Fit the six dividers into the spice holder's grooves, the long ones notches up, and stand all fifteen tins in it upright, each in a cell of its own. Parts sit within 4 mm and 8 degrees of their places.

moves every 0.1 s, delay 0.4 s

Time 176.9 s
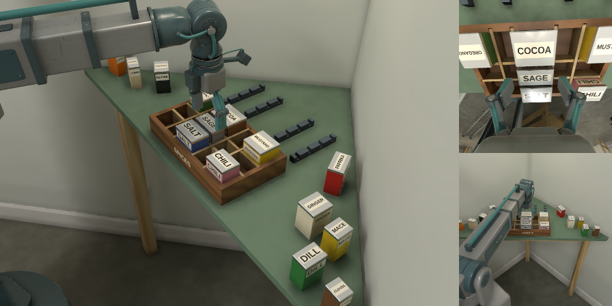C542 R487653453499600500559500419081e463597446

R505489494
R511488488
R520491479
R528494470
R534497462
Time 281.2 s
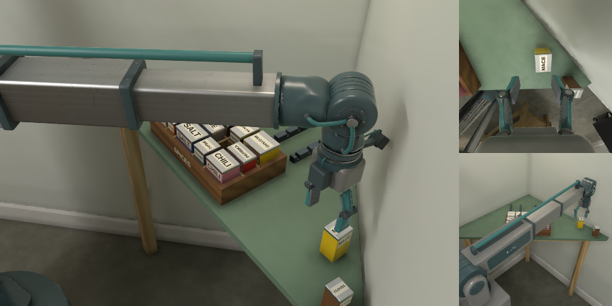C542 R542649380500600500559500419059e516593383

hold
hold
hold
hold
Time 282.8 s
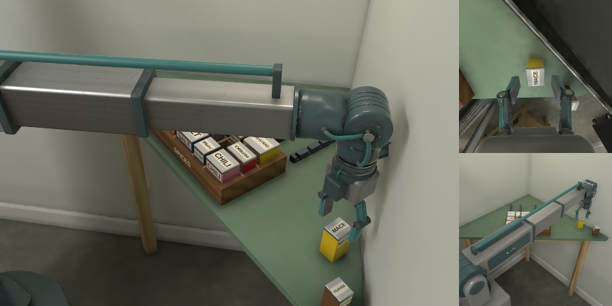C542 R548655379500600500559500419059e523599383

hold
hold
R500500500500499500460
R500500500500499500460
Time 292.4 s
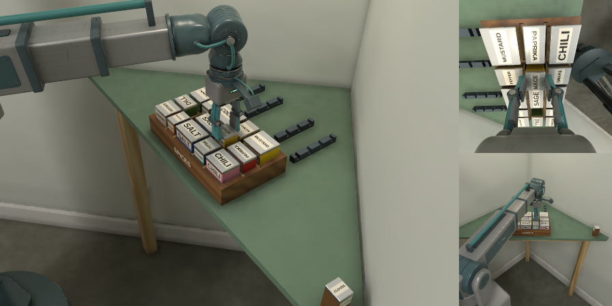C542 R497652441499600500419500441034e472596436

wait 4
R500500500500500500514
R500500500500500500512
hold
hold
hold
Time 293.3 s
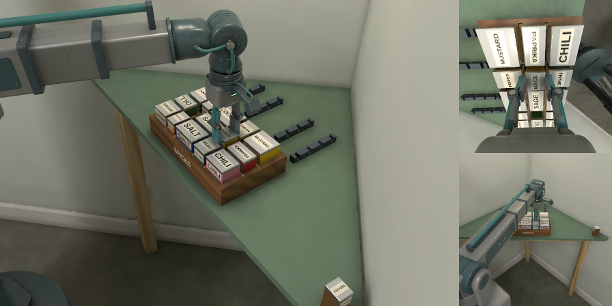C542 R497653441499600500419500441034e472597436

hold
hold
hold
R499497500
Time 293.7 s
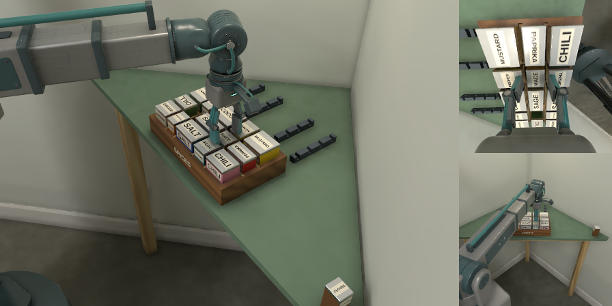C542 R497653440499600500419500441046e472597436

R499493499
R501488494
R505485486
R510487474500501500500
R515492462
R519497452
R523500446
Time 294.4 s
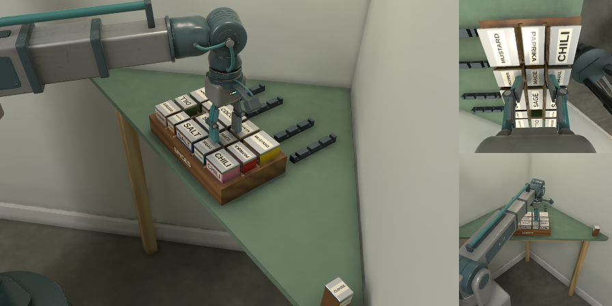C542 R497651440499600500419500441046e473595434

R524502444
R525503443500501500500
R524502443
R523500443
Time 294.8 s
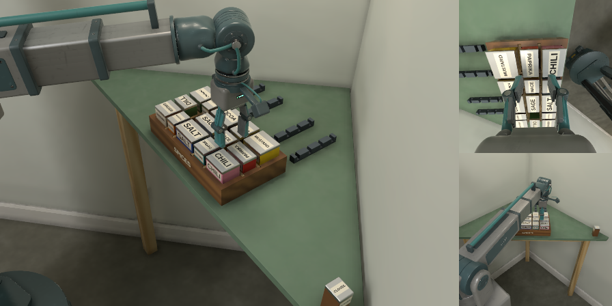C542 R501648430499600500419500442046e476593427

R522499444
R522498445499501499500
R522498445
R522499444
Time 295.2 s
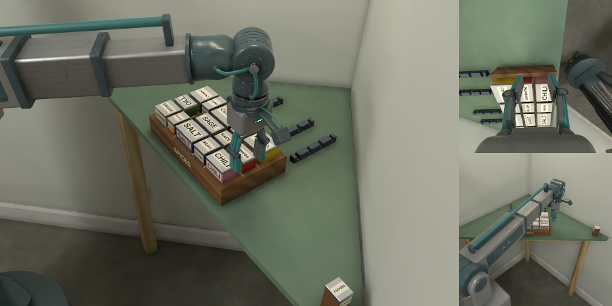C542 R509649412499600501418500442046e484594411

R521500443500501500500
R521501442
R521501442
R520500442499501500500
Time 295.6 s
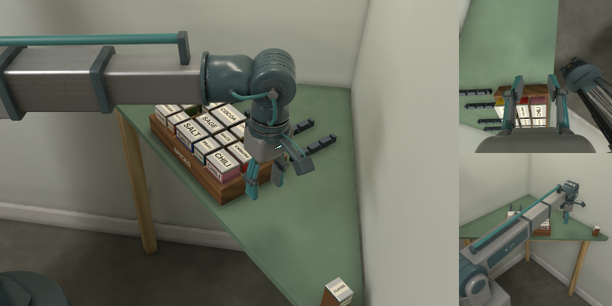C542 R517648391500600501418500443046e493593392

R520499443
R520499444
R521500452
R521501461
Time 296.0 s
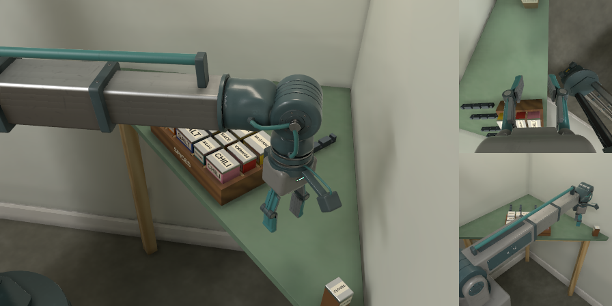C542 R523648375500600501417500444046e498593379

R520504474
R519506483
R519507491
R520507495
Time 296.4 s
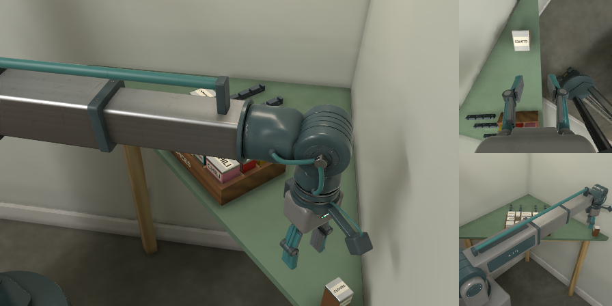C542 R530648357500600500417500444046e505593363

R517506497
R514506498
R508504498
hold
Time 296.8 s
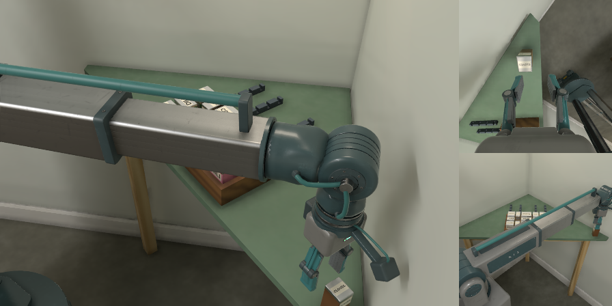C542 R536650350500600500417500444046e512594357

hold
hold
hold
hold
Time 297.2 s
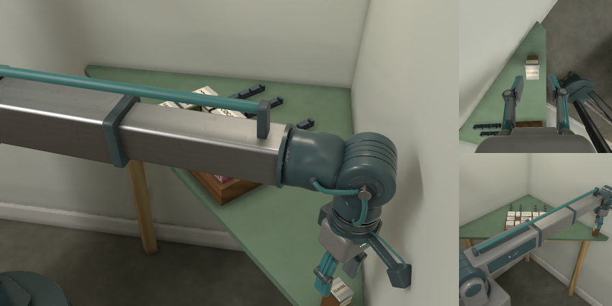C542 R541652349500600500417500444046e517596356

hold
R502502500501501500500
R503504501501502500500
R504507501
R504509501500502500500
R504511501500502500500
R503512501
R501511500
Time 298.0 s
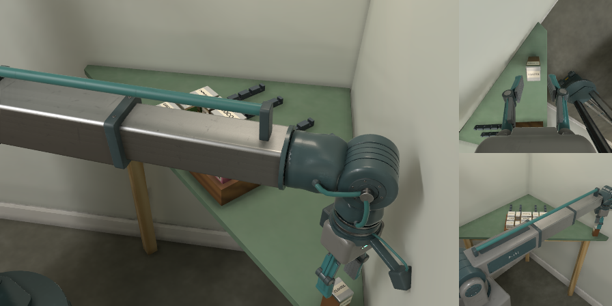C542 R542652349500600501417500445046e518596356

R500510500
hold
hold
hold
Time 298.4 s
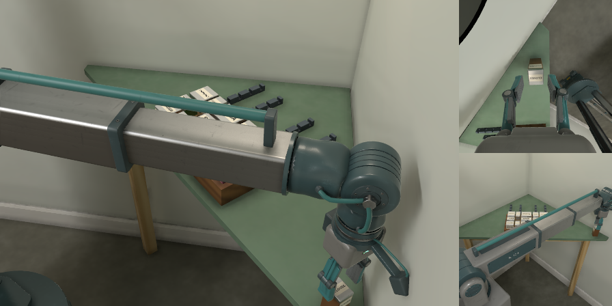C542 R543656349500600501415500447046e519599356

hold
R500500500500500500460
R500500500500500500460
R500500500500500500460
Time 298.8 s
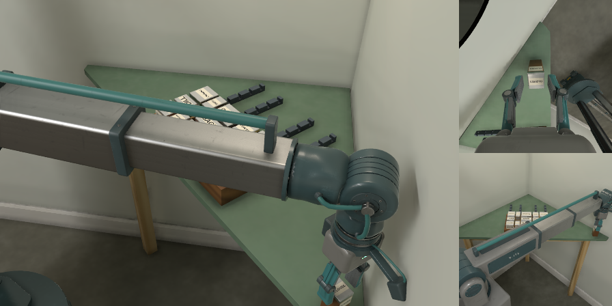C542 R543658349500600501415500447046e519602356

hold
R500500500500500500463
hold
hold
hold
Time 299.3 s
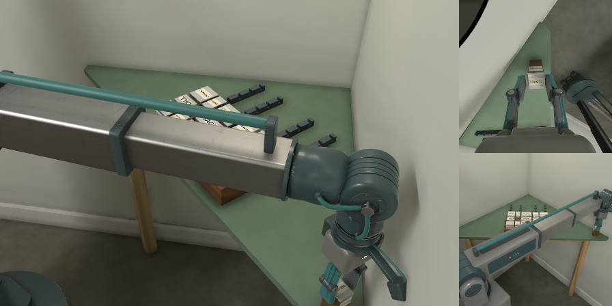C542 R543658349500600501415500447031e519602356

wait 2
R500497500
R500492501
R497485501
R493478502
R487471502
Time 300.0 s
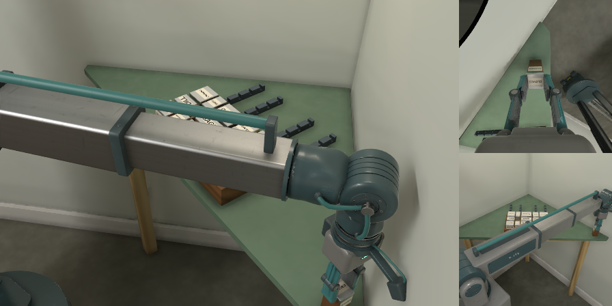C542 R543658349500600501415500447029e519602356

R482465502
R479459503
R477456506500499500500
R475462516500494500500
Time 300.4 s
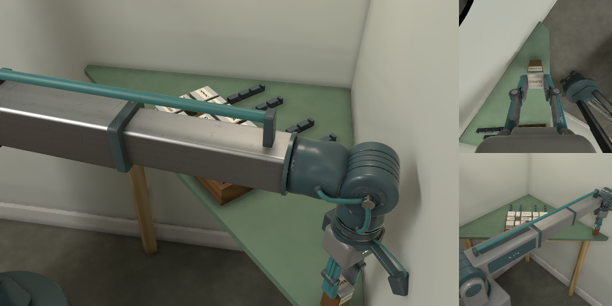C542 R542653350500600501415500447029e517596356

R474472527500489500500
R473485542500483500500
R473493552500480501500
R473499556500477501500
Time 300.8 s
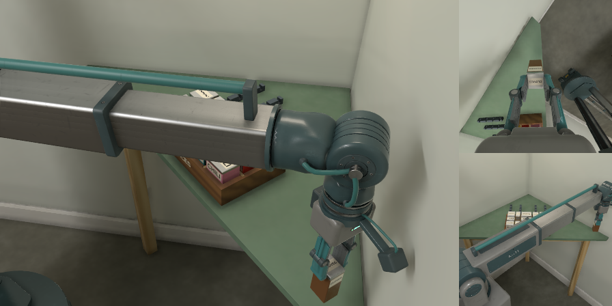C542 R536642351500600501415500447029e512588357

R474501555500477501500
R475501553501477500500
R475500554501477500500
R474499555501477500500
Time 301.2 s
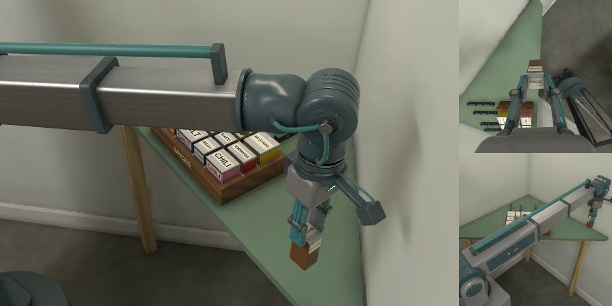C542 R527635362500600501425500434029e503581367

R472498557500476500500
R472498558500476500500
R472498559500476500500
R473498560500477500500
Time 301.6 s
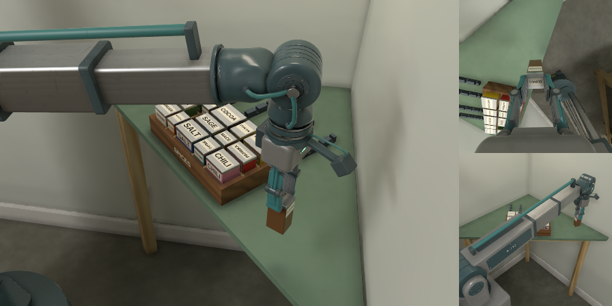C542 R519635379499600501444500417029e495582383

R474498560500477500500
R474499558501477500500
R474500556501477500500
R474500554501477500500
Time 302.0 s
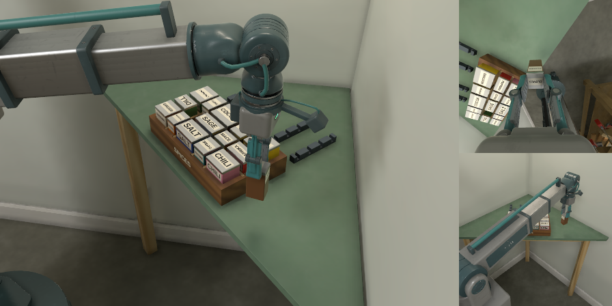C542 R510635398499600500468500405029e485581399

R474500553500477500500
R474500554500477500500
R473500555500476500500
R473501556500476500500
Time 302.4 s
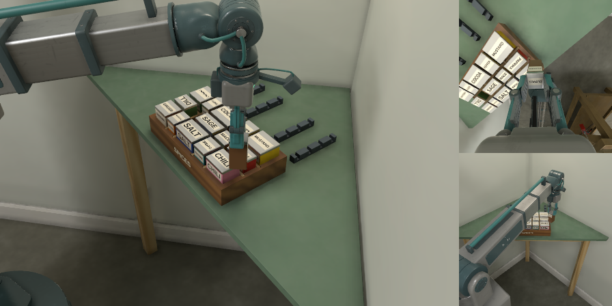C542 R500634419500600500497500400029e475581419

R472502557500477501500
R473502556501477501500
R475501555501478501500
R478501549501480500500
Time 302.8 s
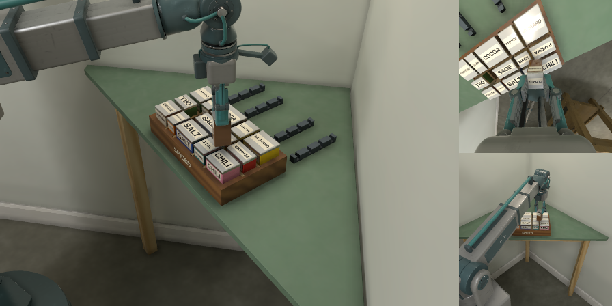C542 R493634434500600500520500402029e468582431

R481503542500483500500
R486509529500488500500
R492515518
R496519508
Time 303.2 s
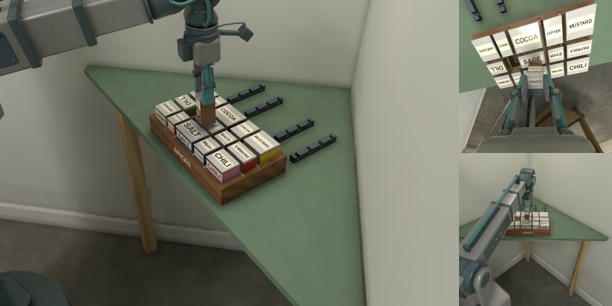C542 R484635452499600499545500411029e461582446

R498521503
R499519501
R500516500
R500509500
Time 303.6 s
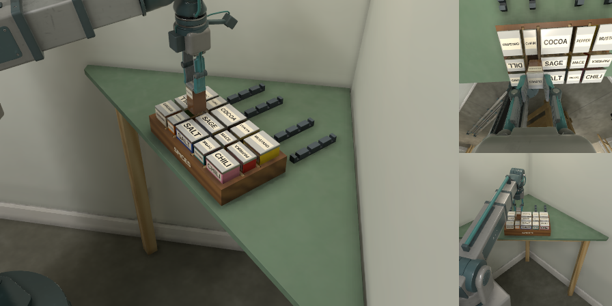C542 R479637464499600499558500419029e456584455

R500504500
hold
hold
hold
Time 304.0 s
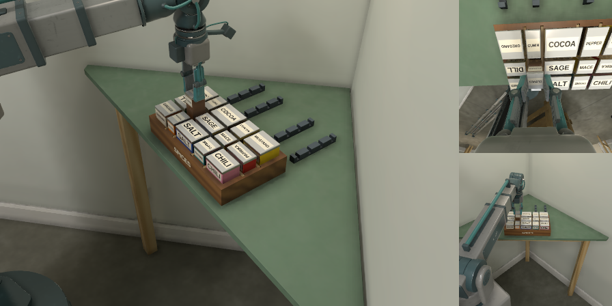C542 R478643465499600499559500419029e455589456

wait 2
R500501500
R501501501
R501502501
R500502502
R500503501
R500503501
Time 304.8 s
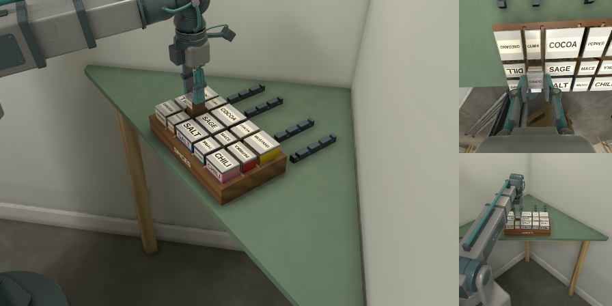C542 R478645465499600499559500419029e455590456

R500503500
R500503500
R500503501
R499503501
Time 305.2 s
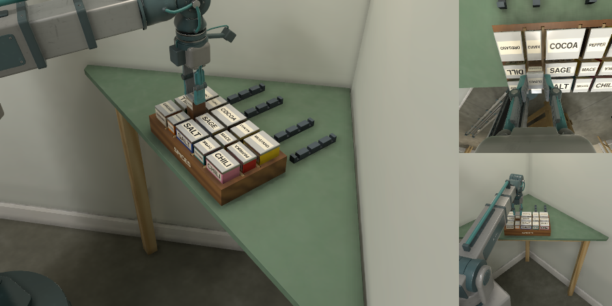C542 R478645465499600499559500419029e456591456

hold
hold
R500500500
hold
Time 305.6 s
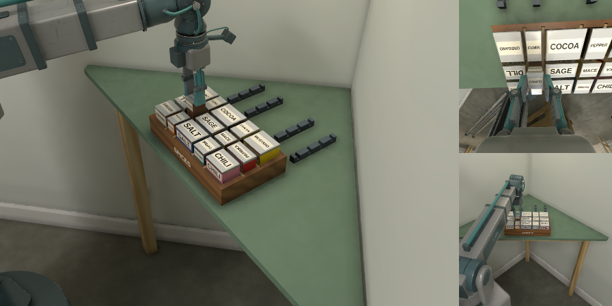C542 R478647465499600499559500419029e456592456

hold
hold
hold
R500502499
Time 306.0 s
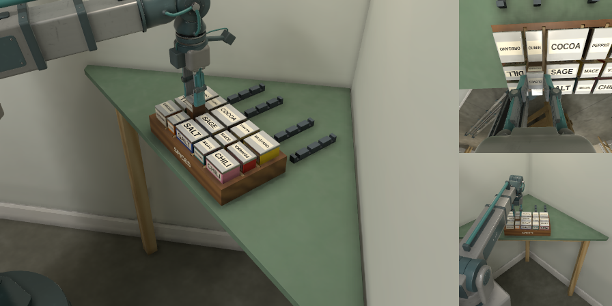C542 R478647465499600499559500419029e455592456

R500504499
R500507499
R500510500
R500512500
R501514500
R501512500
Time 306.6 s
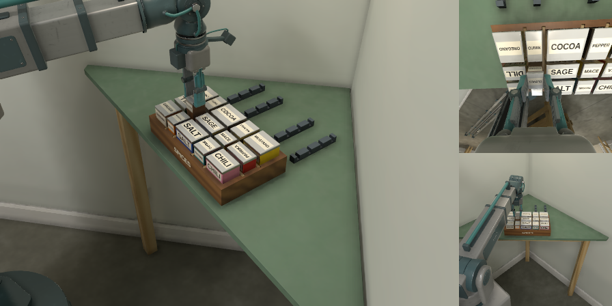C542 R478647465499600499559500419029e455593456

R501509500
hold
R500502500
hold
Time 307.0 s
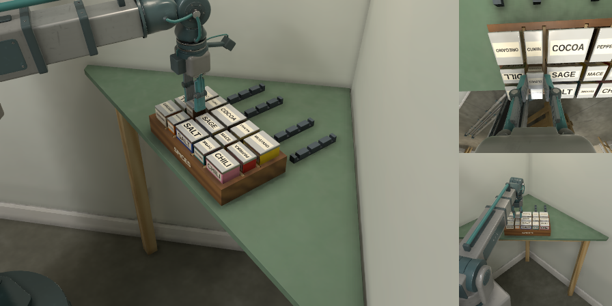C542 R478651465499600499559500419029e455596456

hold
hold
hold
hold
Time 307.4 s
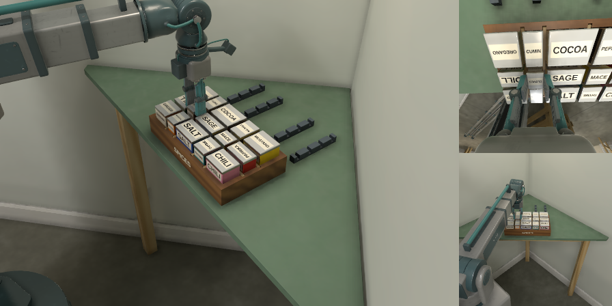C542 R479653465499600499559500419029e456598456

R500500500500500500515
hold
hold
hold
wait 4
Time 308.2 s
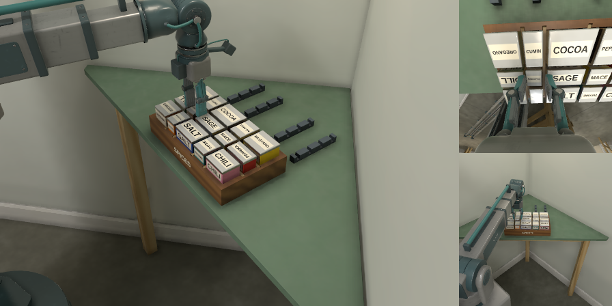C542 R479653465499600499559500419042e456598456

R500496500500500500540
R500492500500500500540
R500485499500500500540
R499480498500500500540
R494475494500500500540
R488472488500500500532
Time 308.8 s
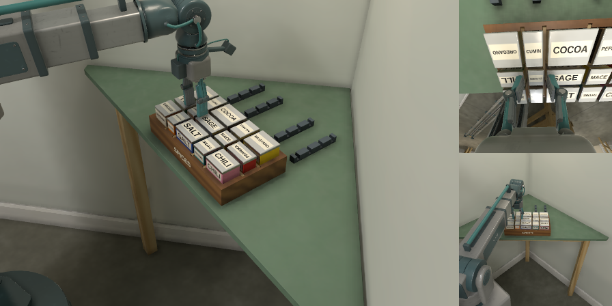C542 R479653465499600499559500419044e456598456

R480469480
R474467474
R471467470
R471469470
